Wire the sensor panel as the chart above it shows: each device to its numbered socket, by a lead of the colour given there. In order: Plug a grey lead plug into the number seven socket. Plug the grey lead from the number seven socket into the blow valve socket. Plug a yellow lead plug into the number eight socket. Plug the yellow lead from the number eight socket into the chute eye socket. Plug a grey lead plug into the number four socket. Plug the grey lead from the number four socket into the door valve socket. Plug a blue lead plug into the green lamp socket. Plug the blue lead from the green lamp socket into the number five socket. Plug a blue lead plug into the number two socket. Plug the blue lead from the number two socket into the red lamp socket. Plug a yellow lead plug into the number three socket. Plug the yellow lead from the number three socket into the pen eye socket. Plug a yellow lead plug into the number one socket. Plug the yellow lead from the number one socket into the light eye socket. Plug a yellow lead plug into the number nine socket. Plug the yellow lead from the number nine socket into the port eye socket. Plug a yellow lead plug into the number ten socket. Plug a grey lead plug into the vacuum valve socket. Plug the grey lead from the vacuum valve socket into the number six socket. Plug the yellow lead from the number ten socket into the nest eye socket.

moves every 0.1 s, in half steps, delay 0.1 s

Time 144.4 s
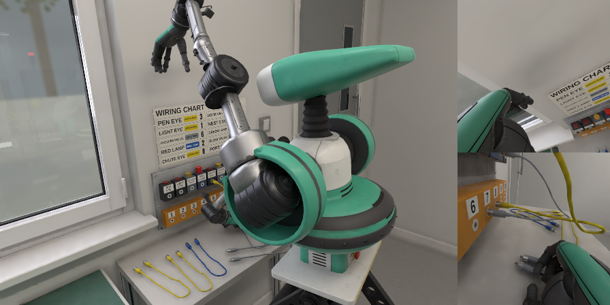C515 R496665537496585553590481538006t517532606i518562608m506543574r490540566l479539560e536576514 L454496495497600502579503439096t515512623i521394624m504394625r487393622l472396602e496506421

R507498510
R509498513
R511500517
R513500517
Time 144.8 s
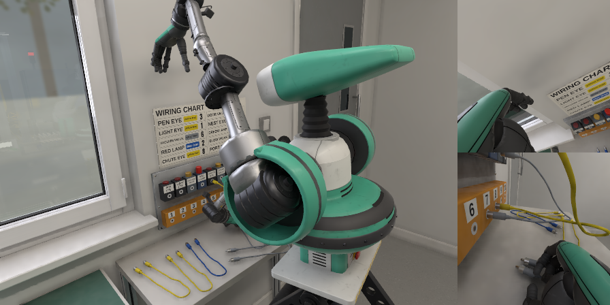C515 R497665539496584553590481538006t517531606i518562608m506543574r490540566l479539560e537576515 L454496495497600502579503439096t515512623i521394624m504394625r487393622l472396602e496506421

R513500517502502500500
R511500515
R507500510
R504500506
